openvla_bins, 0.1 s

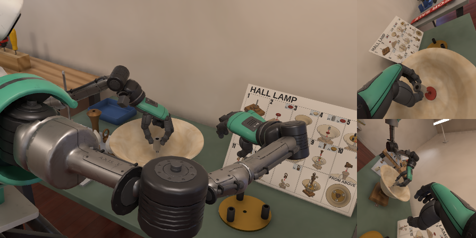R 132 60 971, -11 45 89, -62 -73 29, 50, tips 15 14 125, 21 79 125, 5 79 125, -13 80 121, -27 81 110. L -64 63 1186, 0 89 46, -100 3 -5, 18, tips 15 -29 124, 24 -62 126, 6 -62 125, -10 -42 56, -22 -42 51. Base. Camera 1504, 1 -88 -47

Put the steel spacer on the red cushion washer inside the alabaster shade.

128 128 128 128 128 128 133 128 128 128 128 128 128 128 128 128 128 128 128 128 128 128 128 129 129 128 128 128 10 128 128 128 128 128 128 128 128 128 128 128 128 128 128 128 128 128 128
